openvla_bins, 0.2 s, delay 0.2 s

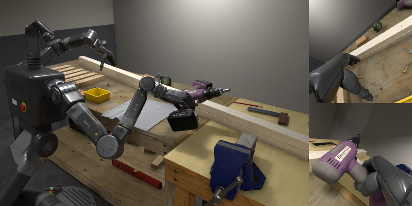R 153 34 1099, 50 75 43, 82 -26 -51, 17, tips 15 27 123, 21 66 125, 4 53 125, -12 56 122, -26 68 109. L -296 -230 1567, 0 92 40, -63 31 -71, 96, tips 15 12 123, 21 -106 124, 4 -106 125, -13 -107 122, -28 -104 102. Camera 1483, -1 -92 -40

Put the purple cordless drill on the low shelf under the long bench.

100 136 119 122 109 108 7 128 128 128 128 128 128 128 128 128 128 128 128 128 128 128 128 128 128 128 128 128 255 128 128 128 128 128 128 128 128 128 128 128 128 128 128 128
